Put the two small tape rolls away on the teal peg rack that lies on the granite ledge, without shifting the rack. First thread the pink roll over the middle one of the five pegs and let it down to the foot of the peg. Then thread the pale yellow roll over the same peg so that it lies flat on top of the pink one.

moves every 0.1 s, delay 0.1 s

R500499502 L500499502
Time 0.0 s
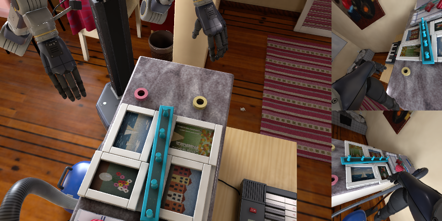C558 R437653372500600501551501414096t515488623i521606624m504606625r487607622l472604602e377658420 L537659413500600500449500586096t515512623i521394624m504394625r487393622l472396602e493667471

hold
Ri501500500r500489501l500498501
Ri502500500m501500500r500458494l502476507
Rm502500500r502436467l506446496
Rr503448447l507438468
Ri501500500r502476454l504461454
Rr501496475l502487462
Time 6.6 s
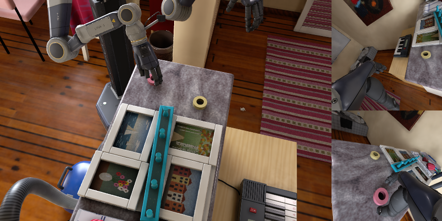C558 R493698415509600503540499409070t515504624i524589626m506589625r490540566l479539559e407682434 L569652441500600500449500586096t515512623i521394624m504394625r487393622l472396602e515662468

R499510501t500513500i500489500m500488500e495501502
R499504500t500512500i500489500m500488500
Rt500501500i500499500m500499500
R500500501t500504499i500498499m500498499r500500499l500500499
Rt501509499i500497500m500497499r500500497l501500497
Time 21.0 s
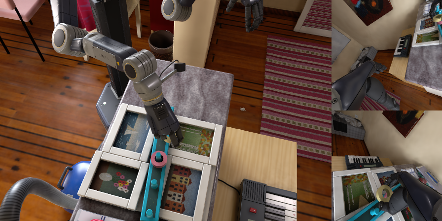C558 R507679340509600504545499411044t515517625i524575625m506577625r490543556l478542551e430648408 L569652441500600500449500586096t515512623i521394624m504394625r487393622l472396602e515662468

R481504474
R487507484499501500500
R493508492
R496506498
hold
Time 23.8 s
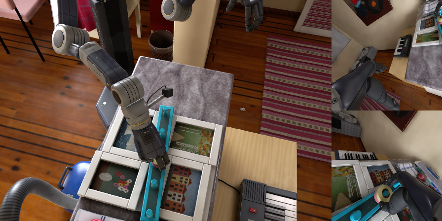C558 R500691329509600503543499410044t515517625i524575625m506577625r490543556l478542551e429649409 L569652441500600500449500586096t515512623i521394624m504394625r487393622l472396602e515662468

R500505502
R500504502
R499499502
hold
hold
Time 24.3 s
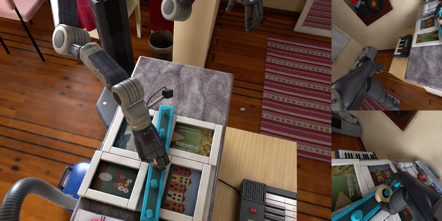C558 R500692329509600502543498410044t515517625i524575625m506577625r490543556l478542551e430649409 L569652441500600500449500586096t515512623i521394624m504394625r487393622l472396602e515662468

hold
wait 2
Rt501509498i499496500m500496499
Rt500504500i500498500m500498500
Rt500499500i500501500m500501500
Rt500498500i500502500m500502500
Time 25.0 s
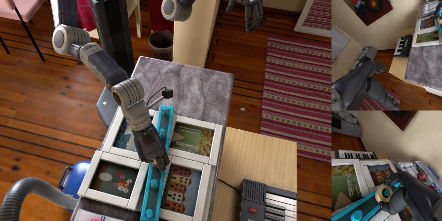C558 R500692329509600502543498410044t515517624i524576625m506578625r490543556l478542551e430649409 L569652441500600500449500586096t515512623i521394624m504394625r487393622l472396602e515662468

Rt500497500i500503500m500503500
Rt500496500i500504500m500504500
Rt500496500m500503500r500499501l500500501
Rm500501500r500498504l500499503
Ri500502500
R499494501t500492500i500508500m500507500r500498507l501498506
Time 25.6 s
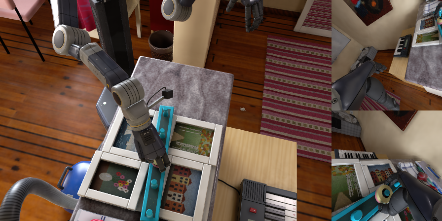C558 R500693329509600502543498410054t514512624i524581625m506582625r490542558l478541553e429649409 L569652441500600500449500586096t515512623i521394624m504394625r487393622l472396602e515662468

R499486501r500499505l500500503
R499476502r500500504l500500503
R499469502t501498500r500500502l500500502
R496461505i499501500m500501500r500500502
R493454511r500500502
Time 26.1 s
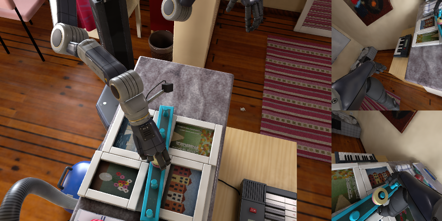C558 R499681329509600502543498410069t515504624i524588625m506589625r490540564l478540558e428645407 L569652441500600500449500586096t515512623i521394624m504394625r487393622l472396602e515662468

R486456521l501500501
R481464532501500500500e477505498
R481475532e477507500
R486484525l500499501
R492493515
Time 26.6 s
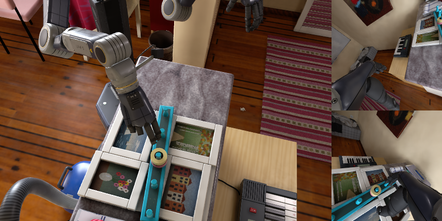C558 R492663341509600502543498410069t515504625i523589625m506589625r490540566l479540559e419647406 L569652441500600500449500586096t515512623i521394624m504394625r487393622l472396602e515662468

R498498507
hold
hold
R499499501
hold
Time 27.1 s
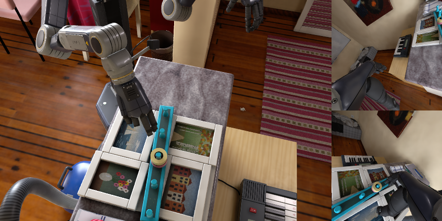C558 R490661345509600503543499410069t515504625i523589625m506589625r490540566l479539560e417648406 L569652441500600500449500586096t515512623i521394624m504394625r487393622l472396602e515662468

hold
hold
hold
hold
hold
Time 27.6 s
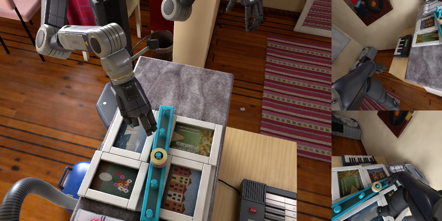C558 R490661345509600503543499410069t515504625i523589625m506589625r490540566l479539560e417648406 L569652441500600500449500586096t515512623i521394624m504394625r487393622l472396602e515662468

hold
hold
hold
hold
hold
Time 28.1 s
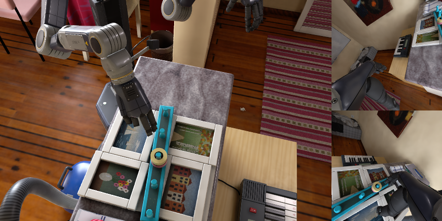C558 R490661345509600503543499410069t515504625i523589625m506589625r490540566l479539560e417648406 L569652441500600500449500586096t515512623i521394624m504394625r487393622l472396602e515662468

done
